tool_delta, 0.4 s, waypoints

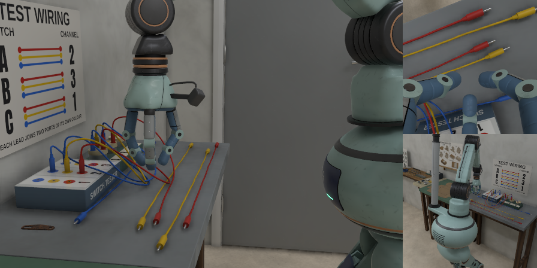R -87 203 708, 0 100 -3, -84 -2 -54, 24, tips 0 -20 146, 18 10 146, -17 10 146. Base. Camera 308, 0 22 98, 100 0 0

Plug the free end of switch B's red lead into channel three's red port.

R517500559499501509499t500500500i500500500m499500500 B500500500
